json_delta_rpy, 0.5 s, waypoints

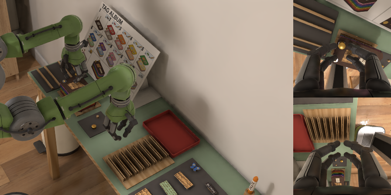R 476 -204 160, 0 0 -100, -100 -7 0, 7, tips 19 -12 146, 18 12 147, -18 12 147, -18 -12 147. L 500 216 78, 0 0 -100, 40 -92 0, 24, tips 19 20 147, 18 -20 146, -18 -20 146, -18 20 147. Base. Camera -11 -1001 1239, 43 58 -70, 84 -53 8

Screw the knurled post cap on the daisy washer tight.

{"right": {"position": {"x": 0.5, "y": -0.4, "z": -0.3}, "rotation": {"roll": 0.0, "pitch": 0.3, "yaw": 0.0}, "index": {"index_x": 0.0, "index_y": -0.6, "index_z": 0.0}, "middle": {"middle_x": 0.0, "middle_y": 0.3, "middle_z": 0.1}, "ring": {"ring_x": 0.0, "ring_y": -0.1, "ring_z": 0.0}}, "left": {"position": {"x": 4.0, "y": -4.9, "z": 0.0}, "rotation": {"roll": 0.0, "pitch": 0.1, "yaw": 17.9}, "grip": 0.10, "thumb": {"thumb_x": 0.0, "thumb_y": -7.5, "thumb_z": 0.0}, "index": {"index_x": 0.0, "index_y": 5.4, "index_z": 0.0}, "middle": {"middle_x": 0.0, "middle_y": 5.4, "middle_z": 0.0}, "ring": {"ring_x": 0.0, "ring_y": -7.0, "ring_z": 0.1}}, "base": {"forward": -0.6, "left": 0.4, "turn_left": 0.0}}
